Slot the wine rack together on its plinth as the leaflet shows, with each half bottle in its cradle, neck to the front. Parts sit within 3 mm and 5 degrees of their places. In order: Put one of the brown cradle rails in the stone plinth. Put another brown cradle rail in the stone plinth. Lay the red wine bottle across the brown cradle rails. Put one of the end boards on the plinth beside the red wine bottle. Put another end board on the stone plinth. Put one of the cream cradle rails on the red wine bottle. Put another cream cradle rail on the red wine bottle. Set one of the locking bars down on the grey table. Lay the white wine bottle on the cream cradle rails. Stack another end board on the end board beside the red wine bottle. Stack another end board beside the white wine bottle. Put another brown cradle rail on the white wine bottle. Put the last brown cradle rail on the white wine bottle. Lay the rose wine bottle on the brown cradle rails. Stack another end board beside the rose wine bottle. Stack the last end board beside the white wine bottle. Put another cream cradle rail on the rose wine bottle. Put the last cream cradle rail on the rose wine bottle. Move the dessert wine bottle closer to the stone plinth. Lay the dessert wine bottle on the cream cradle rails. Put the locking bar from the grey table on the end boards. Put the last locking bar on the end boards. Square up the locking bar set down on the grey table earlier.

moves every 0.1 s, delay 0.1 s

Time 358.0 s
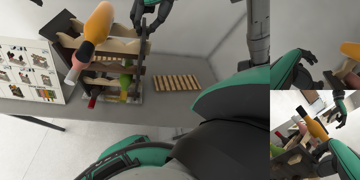C558 R509534326483595527402482503008t515535624i524557626m506558625r489543556l478542551e602547301 L442517338520589541466546418049t515484624i524421625m506419625r490460566l478461560e392541246 E473550

L494503496506517497500t500502500i500501500m500502500
L494503496506518497500t501491498i499505499m500505498r500500499l501499498
L494504497506518498500t500499500i500504500m500504500r500501500l501500500
L495504497506518498500t500497500i500504500
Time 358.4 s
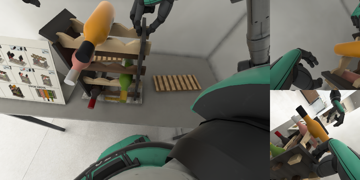C558 R509533326483595527402482503008t515535624i524557626m506558625r489543556l478542551e602547301 L440518337534584542448554433033t515476624i523429625m506428624r490460566l479461559e392547243 E473550

L495503497506518497500i500499500m500499500
L495504497506518497500t501485497i499506499m500506498r500499498l500499498
L496505496506518498500t500499500i500501500m500502500r500499500l500499500
L497506496506517498500t500494499i500504500m500504500r500500499l500500499
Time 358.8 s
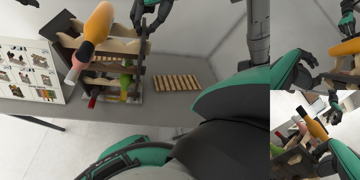C558 R509534326483595527402482503008t515535624i524557626m506558625r489543556l478542551e602547301 L439520335547579539436561454021t516469623i523433625m506433624r490460565l479461559e395551245 E473550

L498506497507517497500t499506501i501498500m500498501r500500501l500500501
L499507497507518497500t500504501
L500507497506518498500i500498501
L500508497506518498500
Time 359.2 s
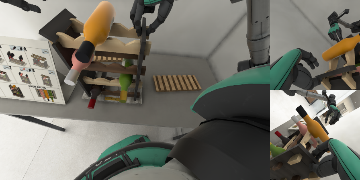C558 R509534326483595527402482503008t515535624i524557626m506558625r489543556l478542551e602547301 L438523334560573533429567478026t515473624i524432625m506432625r490460566l478461560e399553249 E473550

L500508497506517498500
L500507497505516498500
L500506498504514499500
L501504499503508499500e502493506
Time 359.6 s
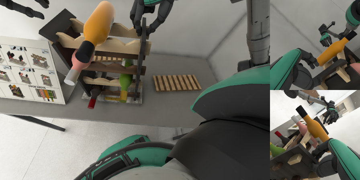C558 R509533326483595527402482503008t515535624i524557626m506558625r489543556l478542551e602547301 L438526332569569523429570501027t515474624i523432626m506432625r490460566l478461560e404551254 E473550

L501501500501503500500e499496501
hold
L500499499
hold
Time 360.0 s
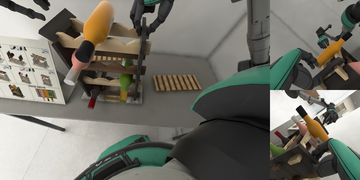C558 R509533326483595527402482503008t515535624i524557626m506558625r489543556l478542551e602547301 L439527332570568521429571505027t515474624i523432626m506432625r490460566l478461560e404549256 E473550

hold
L504504499499499500500
L509509498498499500500
L512511498
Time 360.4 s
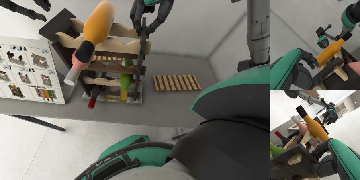C558 R509533326483595527402482503008t515535624i524557626m506558625r489543556l478542551e602547301 L440528331570569521429570504027t515474624i523432626m506432625r490460566l478461560e404550256 E473550

Rt502510497m500497499 L513510499
L511509499
L508507499
L505504499
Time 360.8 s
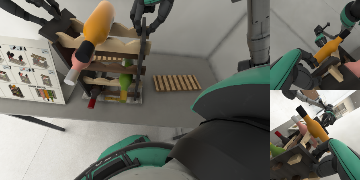C558 R509533326483595527402482503008t516535624i524558626m506558625r489543556l478542551e602547301 L444532331570569521429570503027t515474624i523432626m506432625r490460566l478461560e405555254 E473550

hold
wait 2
L500500500t500495500i500507499m500504500
hold
Lt500495500i500506500m500505500
